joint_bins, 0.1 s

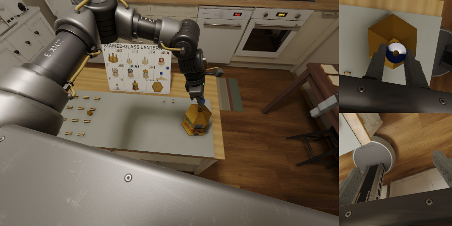R joints -26 135 30 127 -60 28 157, 403 -378 433, 0 0 -100, 0 -100 0, 110. L joints 94 10 -104 97 -56 2 -89, 501 -27 253, 2 -34 -94, -100 -5 0, 28. Torso joints 871. Base. Head 15 59. Camera 115 17 751, 50 13 -86, 26 -97 0

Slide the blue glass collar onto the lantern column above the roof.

128 128 128 128 128 128 128 255 127 127 127 127 129 127 127 0 128 128 128 128 128 128
